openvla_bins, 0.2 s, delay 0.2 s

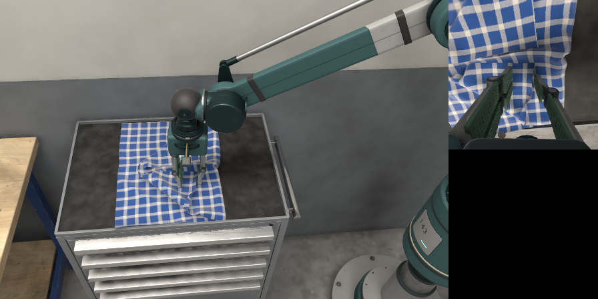R -108 85 1240, -4 67 74, 100 4 1, 48. Camera 1014, 4 -67 -74

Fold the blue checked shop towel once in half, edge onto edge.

123 128 128 128 128 128 41
